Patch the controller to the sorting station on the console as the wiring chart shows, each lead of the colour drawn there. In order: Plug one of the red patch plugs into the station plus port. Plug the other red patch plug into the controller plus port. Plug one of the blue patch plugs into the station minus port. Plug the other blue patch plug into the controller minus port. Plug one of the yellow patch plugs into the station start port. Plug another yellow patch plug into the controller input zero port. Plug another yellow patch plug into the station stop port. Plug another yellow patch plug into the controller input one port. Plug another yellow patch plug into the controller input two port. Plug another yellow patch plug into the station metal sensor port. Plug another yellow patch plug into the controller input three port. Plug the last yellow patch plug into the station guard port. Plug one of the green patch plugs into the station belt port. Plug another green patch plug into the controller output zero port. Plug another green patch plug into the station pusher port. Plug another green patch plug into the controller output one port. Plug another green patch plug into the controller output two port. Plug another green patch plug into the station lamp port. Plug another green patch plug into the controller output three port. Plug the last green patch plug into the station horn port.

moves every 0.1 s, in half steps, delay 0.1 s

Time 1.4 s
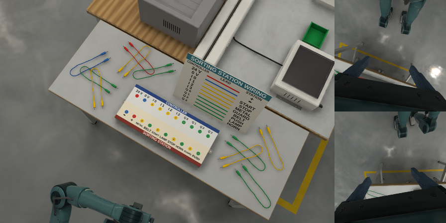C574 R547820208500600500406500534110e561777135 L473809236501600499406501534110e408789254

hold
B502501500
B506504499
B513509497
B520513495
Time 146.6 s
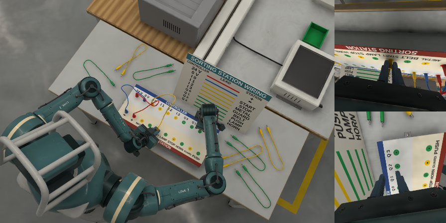C574 R544852337501600500458500409030e543787263 L491861332546575547430499571010e422787358

hold
L499514502
L499510502
L500506500
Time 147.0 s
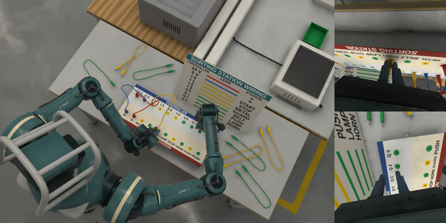C574 R545853337501600499458500409030e543787263 L491861332546576546430499571010e422787358

L500502500
L500500500
hold
hold
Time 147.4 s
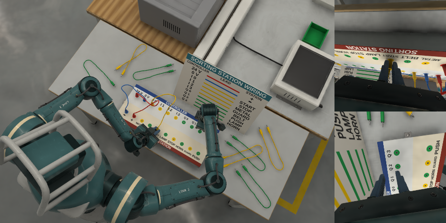C574 R545853337501600499458500409030e543787263 L491861332545577546430499571010e422787359

hold
hold
L500502500500500500519
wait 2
L500502500
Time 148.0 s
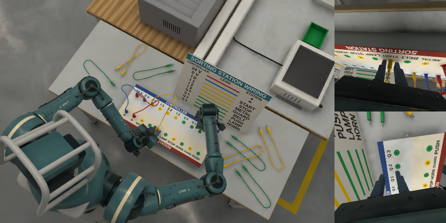C574 R545853337501600499458500409030e543787263 L491861332546576546430499571026e422787358

hold
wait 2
R500500500502500501520 L497494497
R498500499 L494486493500500500505
R497498497501502503500 L486476491
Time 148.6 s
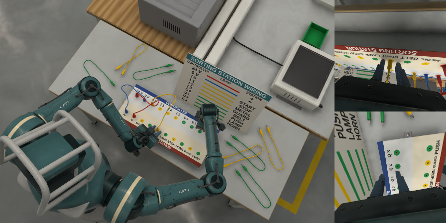C574 R545853337500600500458500409035e544787263 L490861332545577546430499571029e422787359

R495496496500502504500 L476466489499502502497
R494494493502502505500 L459456489496504505500e486468525
R495492492504504506500 L443450491493506508500e474460535
R493490491503504508500 L430452497488506510500e458460544
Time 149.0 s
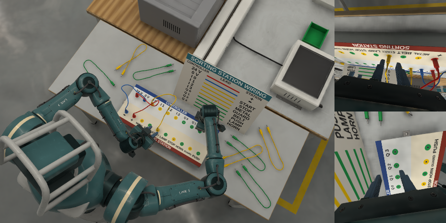C574 R544852336497600501457500410050e544787260 L483852329545579543431499573030e418781364

R490488492503504508500 L420458508484504513500e443460549
R489490489503504508500 L416468519484498515500e432466549
R491488490505504508500 L415478528482492519500e428472543
R489488489505504508500 L416488535480486520500e421478539
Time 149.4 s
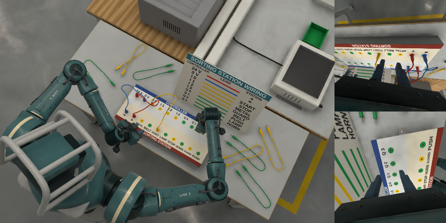C574 R542850334492600504454500411050e545786257 L468844330539586534433501574030e408775372

R489488489505504508500 L417496539480480520500e416486535
R489488489505504508500 L417498544480478520500e411484531
R489490489503504508500 L419500544478478519500e407482525
R489488489503506508500 L422498543476476519500
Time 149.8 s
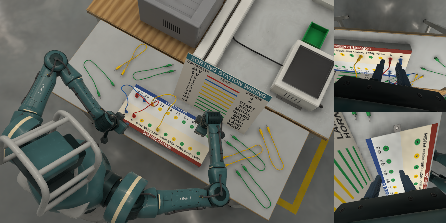C574 R540847332486599508451501413050e546785253 L450843339522595524423502564030e390771379

R486488491505506510500 L421498545476476519500
R481490488507506511500 L419498544477478517500
R477488487507506511500 L420498542475478516500
R469486486508506512500 L422500543473480515500
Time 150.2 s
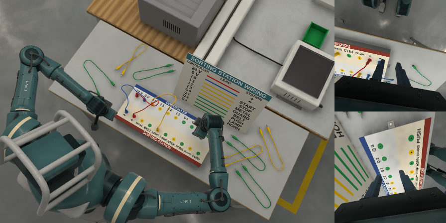C574 R537845330480597513447500415050e546784248 L433842348507599508413502550030e367768381

R463486486508506512500 L422502547474480513500
R459484484508508514500 L425506551474480513500e416494479
R454484485510508514500 L427508551472482513500e429494478
R454484487511510515500 L429508552472482511500
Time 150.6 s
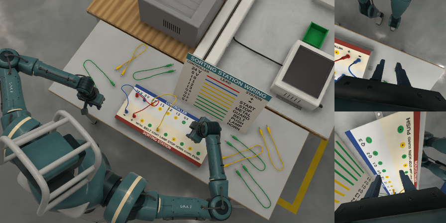C574 R529841326472594519443500418050e546783241 L416843358497599488407502536030e346767377

R451486488511510515500 L427508551472482511500
R451484488511508515500 L426508549471482508500
R452484486511508515500 L426510549469482508500
R452484486511510515500 L427510551469482508500
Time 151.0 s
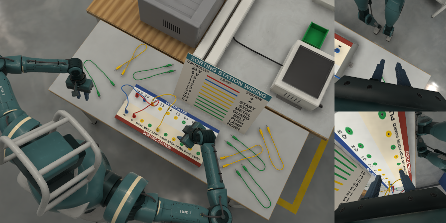C574 R519838323464588529437500422050e545781233 L400844369494594466402502522030e334767372

R454484487512510513500 L429510552470482506500
R457484488510508512500 L430510550471482504500
R463486490509506510500 L432510549471482504500
R469490492507504509500 L440508546473484503500e514510508
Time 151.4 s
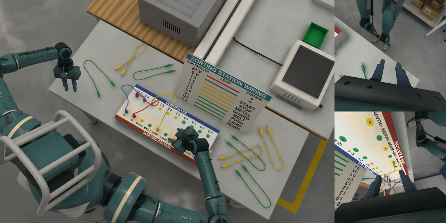C574 R509834320458582539432500427050e544777225 L384847380498583444400502508030e330770369

R477492493506504507500 L450508541478488502500e523510513
R484494496 L465504530484490503500
R491496496503502503500 L479502516490494503500
R496498499 L488502508
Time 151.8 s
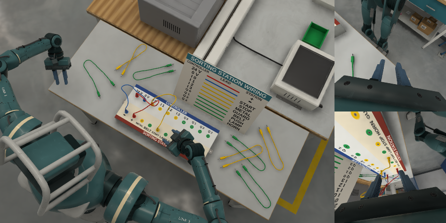C574 R503832318455578544430500429050e544776222 L373848389503572430400502497030e334773371

hold
L500500500500500500500
hold
B501500499
B503502489
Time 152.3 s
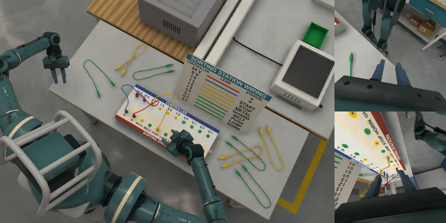C574 R503832318455577545429500429050e544776222 L371848390504571429400501496030e335773372

B507504474
B509506465
B508505469
B504503483
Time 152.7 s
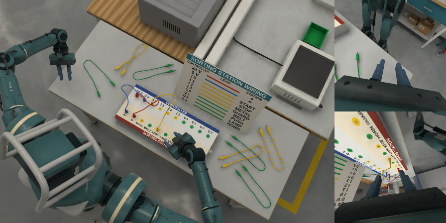C574 R507832315458577548424500435050e539776215 L381848396498571429400501503030e344773382

R498500499
B500500499
B501500497
B502501495
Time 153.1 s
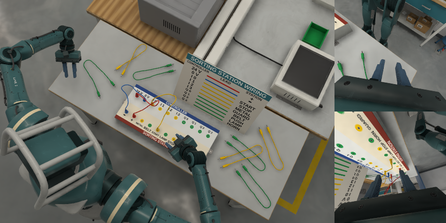C574 R507832314459577549423500436050e539776214 L383848398497571429400501505030e345773383

B502501494
B502501492
B502501490
B503502489
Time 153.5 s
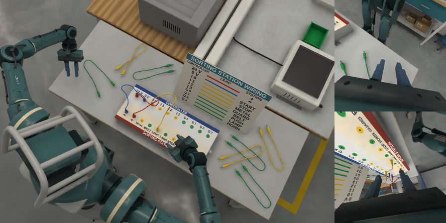C574 R509832313460577550421500438050e537776212 L386848399495571429400501508030e348773386

B503502488
B503502487
B503502486
B504503486
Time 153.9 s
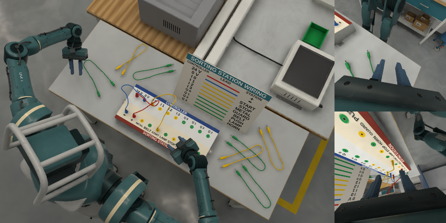C574 R510832311462577551420500441050e536776209 L391848402493571429401501511030e352773389

B504503485
B504503484
B504502483
B505502482
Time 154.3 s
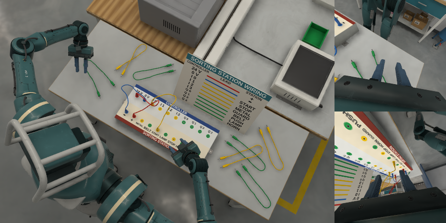C574 R512832308465577553417500445050e532776205 L398848405489571430401501516030e359773395

B505503482
R500500500 B505503483
B504503483
B504503482
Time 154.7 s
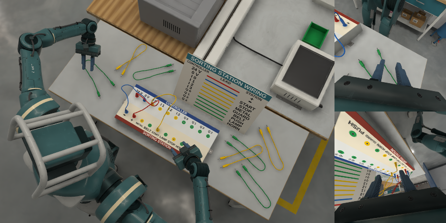C574 R514832305468577555414500449050e529776201 L405848408486571431402501521030e366773400

B504503482
B505503483
B505502484
B504502485
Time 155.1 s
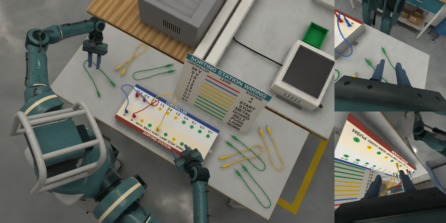C574 R516832302471577557411500454050e525776198 L413848411482571431404501526030e373773405

B503502486
B503503486
B503502487
B503502488
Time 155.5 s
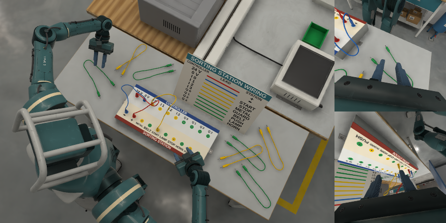C574 R518832300473577558409500458050e523776195 L418848412479571432405501530030e378773408

B503502489
B503502491
B502501492
B502501493
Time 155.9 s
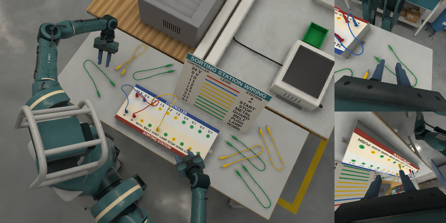C574 R519832298475577559408500461050e520776193 L423848414477571433406501533030e382773410

B501501495
B501500497
hold
hold
